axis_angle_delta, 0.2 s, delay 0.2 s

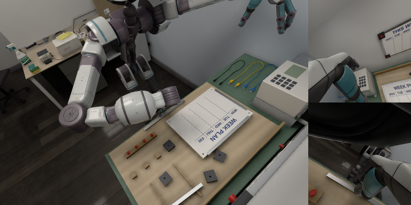R 471 -162 92, -3 -1 -100, -100 0 3, 25, tips 22 35 154, 30 81 155, 6 80 154. L 719 242 521, 0 0 -100, -97 -26 0, 119, tips 22 14 152, 30 -130 154, 6 -130 154. Base. Camera 1022 -424 891, -59 27 -76, 59 79 -18

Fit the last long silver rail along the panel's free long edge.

right position: 0.1 3.2 -0.1; thumb: 0.0 0.0 0.0; index: 0.0 -0.1 0.0; middle: 0.0 0.0 0.0
left position: 0.1 0.2 -0.2; rotation: -0.75 0.65 0.11 0.1
base: 0.0 0.0 0.0
